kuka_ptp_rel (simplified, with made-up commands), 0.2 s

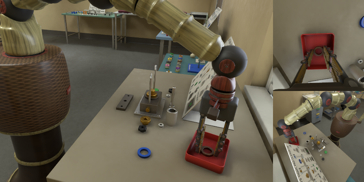R joints 31 70 11 36 0 63 -90, 746 -420 826, 0 0 -100, -86 50 0, 39. Torso joints 256. Base. Camera 495 -913 1263, 4 89 -44, 100 -3 3

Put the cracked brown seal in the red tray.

PTP_REL {A1 0.02, A2 0.08, A3 -0.03, A4 -0.06, A5 -0.01, A6 0.01, A7 -0.02}
GRIP(49.6)
